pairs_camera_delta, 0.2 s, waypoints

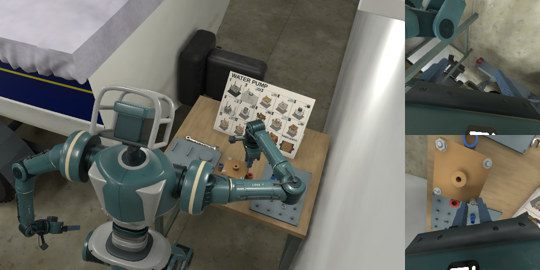R 196 117 1775, -6 69 72, -17 -72 67, 23. L -622 423 1933, 57 13 81, -82 -1 58, 110. Base. Camera 2283, 6 -69 -72

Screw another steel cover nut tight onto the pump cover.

R: position x=+0 y=+0 z=+0 rotation rx=+1.8 ry=-20.9 rz=-22.0 | L: position x=+0 y=+0 z=+1 | base forward=+0 left=+1 turn_left=+0.0
